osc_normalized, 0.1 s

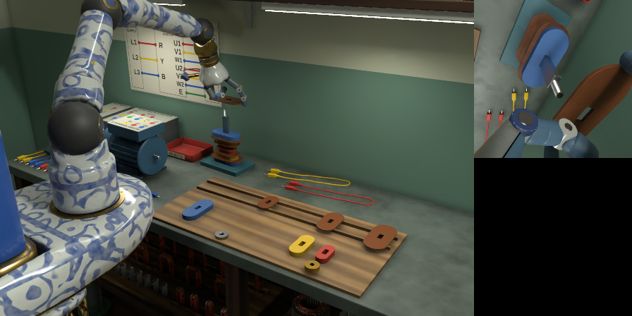R 674 103 218, 30 -2 -95, 95 -7 30, 101, tips 0 27 98, 67 35 145, -64 34 146. Base. Camera -528 -857 693, 73 55 -39, 59 -81 -3

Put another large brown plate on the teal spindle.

[-0.031, -0.001, -0.011, -0.006, -0.003, 0.000, -0.22, 0.000, 0.000, 0.000, 0.000, 0.000, 0.000, 0.000, 0.000, 0.000, 0.000, 0.000, 0.000]
